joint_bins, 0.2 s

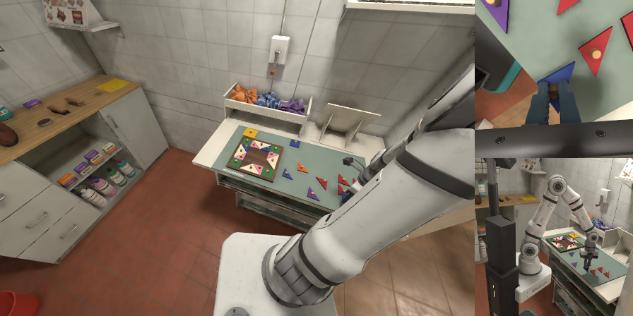R joints 46 14 132 0 34 -86, 320 -265 76, 0 0 -100, 65 -76 0, 11. Torso joints 455. Base. Camera -1 157 662, 65 5 -76, 8 -100 0

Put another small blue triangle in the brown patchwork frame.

111 119 133 128 131 164 0 128 128 128 128
